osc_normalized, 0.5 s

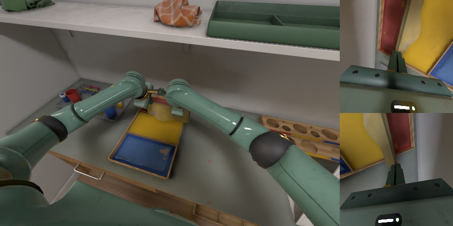R 547 92 168, 51 0 -86, 86 1 51, 2. L 547 256 167, 51 0 -86, -86 0 -51, 2. Base. Head 17 49. Camera 126 24 615, 63 19 -75, 29 -96 0

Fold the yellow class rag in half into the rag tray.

[0.118, 0.274, -0.009, -0.001, -0.091, -0.006, 1.00, 0.125, 0.279, -0.006, -0.011, -0.075, 0.005, 1.00, 0.000, 0.000, 0.000, 0.000, 0.000]
